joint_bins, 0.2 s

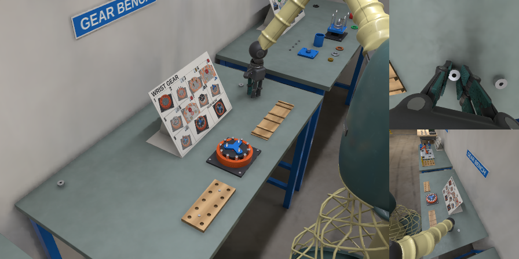R joints 149 58 -17 112 -74 -35 -21, 515 -612 22, -1 0 -100, 63 -78 0, 22. Torso joints 735. Base. Camera 455 971 1019, 18 -76 -62, -98 -22 -1

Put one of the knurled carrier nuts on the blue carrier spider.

132 127 126 129 130 127 127 38 128 128 128 128
